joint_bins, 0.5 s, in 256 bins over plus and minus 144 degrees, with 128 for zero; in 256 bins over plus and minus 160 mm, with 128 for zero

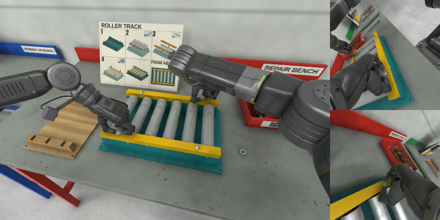R joints 102 -1 -94 58 59 -101 109, 632 -21 69, 1 -1 -100, 61 -79 1, 16, tips 17 25 107, 18 68 108, 6 44 66, -10 42 58, -22 41 52. L joints 117 68 -110 110 125 -61 -56, 421 235 68, 0 0 -100, -4 100 0, 16, tips 17 -25 107, 17 -68 108, 7 -44 65, -10 -42 58, -22 -41 53. Torso joints 191. Base. Camera 156 20 469, 70 16 -70, 20 -98 -3

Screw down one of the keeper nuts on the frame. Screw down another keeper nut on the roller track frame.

128 134 129 138 126 135 118 46 128 129 128 128 128 128 128 128 132 128 128 132 128 128 131 130 132 126 134 118 135 148 46 128 128 127 128 128 128 127 128 132 128 129 132 128 129 132 128 128 128 128
